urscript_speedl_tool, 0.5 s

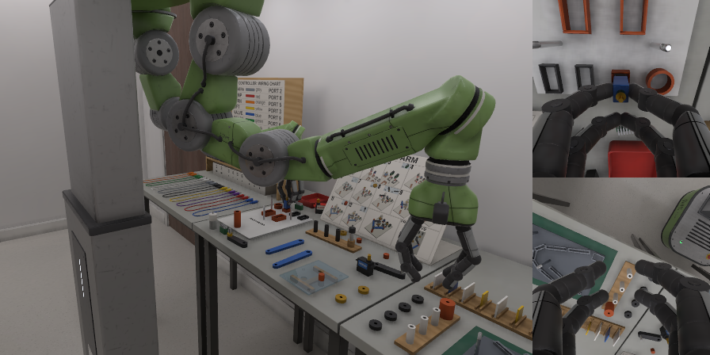R 268 284 518, 0 100 0, -90 0 44, 30, tips 18 -23 146, 18 23 147, -18 23 147, -18 -23 147. L 100 429 1310, 0 100 -1, -61 0 80, 10, tips 18 12 146, 18 -14 146, -18 -5 145, -18 5 145. Base. Camera 480, 0 25 97, 100 -2 0

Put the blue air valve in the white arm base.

speedl(in_tool([0.000, 0.000, 0.000, 0.00, 0.00, 0.00]), a=5) # right
rq_move(195) # right
set_thumb([0.000, 0.000, 0.000]) # right
set_index([0.000, 0.000, 0.000]) # right
set_middle([0.000, 0.000, 0.000]) # right
set_ring([0.000, 0.000, 0.000]) # right
speedl(in_tool([0.001, 0.000, 0.026, 0.00, 0.00, 0.00]), a=5) # left
rq_move(255) # left
set_thumb([0.000, 0.000, 0.000]) # left
set_index([0.000, 0.000, 0.000]) # left
set_middle([0.000, 0.000, 0.000]) # left
set_ring([0.000, 0.000, 0.000]) # left
set_base([0.000, 0.000, 0.000])
